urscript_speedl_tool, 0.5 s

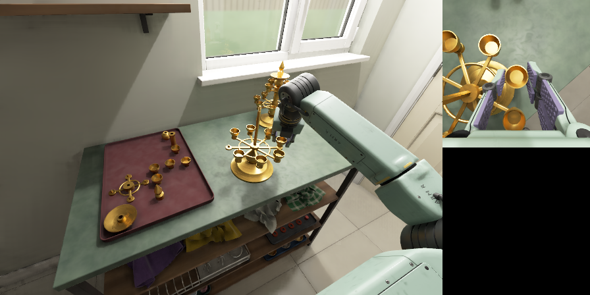R 215 381 536, 14 88 46, 96 0 -28, 35. Base. Camera 521, 0 62 79, 100 0 0

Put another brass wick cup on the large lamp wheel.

speedl(in_tool([-0.003, -0.001, 0.006, 0.00, 0.00, 0.00]), a=5)
rq_move(150)
set_base([0.000, 0.000, 0.000])
